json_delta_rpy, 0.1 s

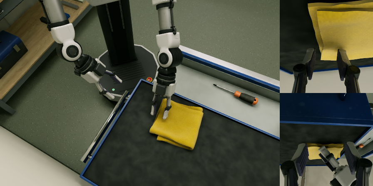R 653 -130 1055, 36 48 -80, -80 60 0, 60. L 779 11 1001, 53 -33 -78, 66 74 13, 36. Camera 1087 -117 1766, -47 9 -88, 28 96 -5

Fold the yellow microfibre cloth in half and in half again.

{"left": {"position": {"x": -0.6, "y": -1.2, "z": -2.3}}}
